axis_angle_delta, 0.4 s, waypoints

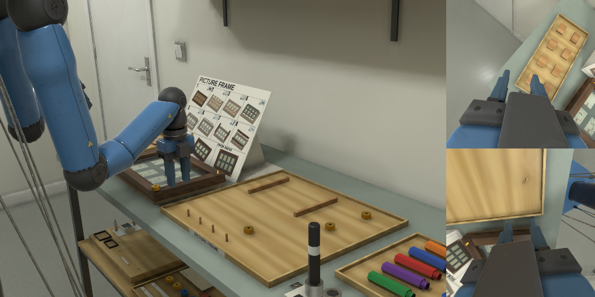R 421 -85 933, 0 1 -100, -100 -8 0, 38. L 393 576 1034, 49 29 -82, 51 -86 0, 46. Base. Camera -209 -1311 1470, 51 80 -31, 83 -55 -5

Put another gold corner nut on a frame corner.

right position: 5.0 -8.6 0.4; rotation: 0.00 0.00 1.00 26.9
left position: 0.0 0.0 0.0
base: 0.0 0.0 0.0
